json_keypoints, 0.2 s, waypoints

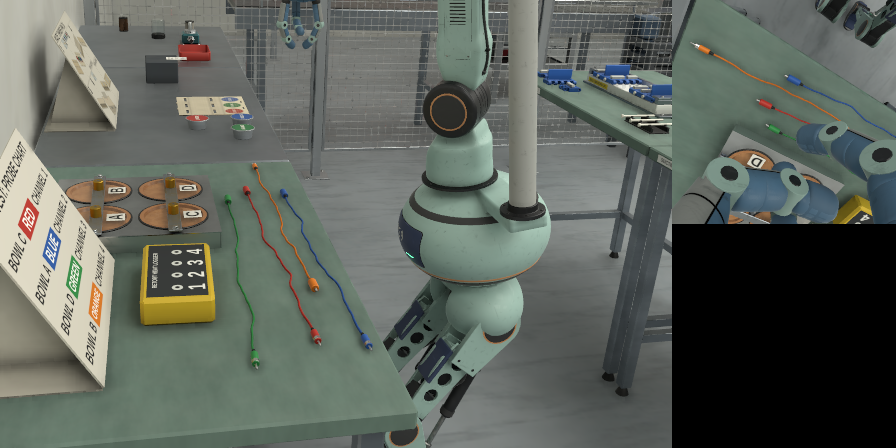R 276 -208 351, 0 0 -100, 0 100 0, 23, tips 0 23 115, 16 9 147, -15 9 147. Base. Camera 641 1574 689, -24 -89 -39, -97 24 5
{"arm": {"points": [276.3, -207.5, 471.0, 276.4, -229.3, 351.0, 276.4, -185.9, 351.0], "thumb": [0.0, 23.5, 115.2], "index": [15.5, 8.8, 147.2], "middle": [-15.5, 8.8, 147.2]}, "base": [0.0, 0.0, 0.000]}

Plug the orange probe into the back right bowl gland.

{"arm": {"points": [307.9, -232.3, 460.2, 308.2, -269.0, 343.7, 308.2, -223.4, 338.4], "thumb": [0.0, 27.7, 101.8], "index": [14.7, 8.5, 146.5], "middle": [-14.7, 8.5, 146.5]}, "base": [0.2, -0.3, 0.000]}
